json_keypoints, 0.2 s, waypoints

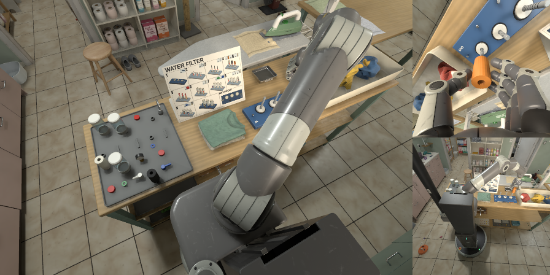R 476 -624 210, 12 -13 -98, 75 66 0, 39, tips 0 -31 176, 30 28 178, 0 30 178, -30 27 178. Base. Head -26 60. Camera 0 127 895, 45 -22 -87, -44 -90 0
{"arm": {"points": [461.7, -607.8, 327.6, 453.9, -643.2, 209.6, 497.6, -604.3, 209.5], "thumb": [0.0, -31.4, 176.2], "index": [30.3, 28.1, 178.0], "middle": [0.0, 30.4, 178.3], "ring": [-30.3, 27.4, 178.0]}, "base": [0.0, 0.0, 0.000], "head": [-0.454, 1.046]}

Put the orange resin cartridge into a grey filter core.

{"arm": {"points": [463.1, -608.7, 310.0, 461.1, -638.0, 191.7, 492.8, -609.4, 191.8], "thumb": [0.0, -29.8, 175.9], "index": [30.3, 28.3, 178.0], "middle": [0.0, 26.9, 177.5], "ring": [-30.3, 27.5, 178.0]}, "base": [0.1, 0.0, -0.001]}
